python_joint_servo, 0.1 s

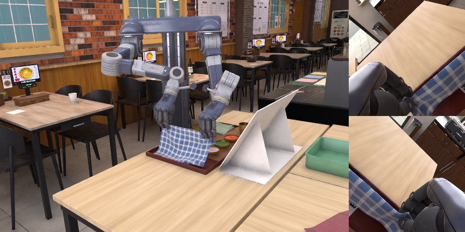R joints 2 77 -103 89 43 -95 118, 471 18 130, 2 -2 -100, 91 -42 3, 0, tips 16 43 122, 23 54 125, 4 51 124, -13 47 122, -27 49 109. L joints 15 35 -9 78 33 -84 -43, 583 193 128, 2 -2 -100, -75 66 -3, 0, tips 15 -46 122, 22 -56 127, 3 -52 125, -13 -47 122, -28 -49 109. Torso joints 638. Base. Camera 1720 194 547, -95 -11 -28, -10 99 -4
right.servo_j([0.029, 1.351, -1.798, 1.551, 0.745, -1.658, 2.052])
right.gripper.move(0.000)
right.move_thumb(0.016, 0.043, 0.122)
right.move_index(0.023, 0.054, 0.125)
right.move_middle(0.004, 0.051, 0.124)
right.move_ring(-0.013, 0.047, 0.122)
right.move_little(-0.027, 0.049, 0.109)
left.servo_j([0.268, 0.613, -0.151, 1.353, 0.572, -1.470, -0.757])
left.gripper.move(0.000)
left.move_thumb(0.015, -0.046, 0.122)
left.move_index(0.022, -0.056, 0.127)
left.move_middle(0.003, -0.052, 0.125)
left.move_ring(-0.013, -0.047, 0.122)
left.move_little(-0.028, -0.049, 0.109)
torso.move(0.638)
base.move(0.000, 0.000, 0.000)

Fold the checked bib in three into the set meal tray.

right.servo_j([0.037, 1.391, -1.795, 1.564, 0.771, -1.663, 2.045])
right.move_thumb(0.018, 0.064, 0.112)
right.move_index(0.020, 0.039, 0.119)
right.move_middle(0.004, 0.047, 0.121)
right.move_ring(-0.013, 0.048, 0.122)
left.servo_j([0.260, 0.637, -0.151, 1.360, 0.575, -1.484, -0.737])
left.move_thumb(0.018, -0.067, 0.112)
left.move_index(0.019, -0.036, 0.119)
left.move_middle(0.005, -0.045, 0.121)
torso.move(0.636)
